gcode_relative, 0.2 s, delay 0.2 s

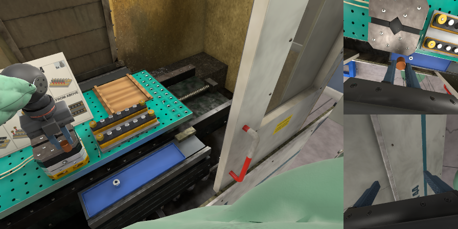R 239 -274 725, 81 8 -58, -57 -10 -81, 110. L 623 484 1110, 0 0 -100, 8 -100 0, 23. Base. Camera 135 370 1568, 64 -32 -70, -49 -87 -4

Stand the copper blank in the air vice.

T1 G91 G1 X0.4 Y-0.1 Z-0.2
T2 G91 G1 X26.8 Y13.1 Z-6.3 A0.0 B0.0 C0.0 S0.0
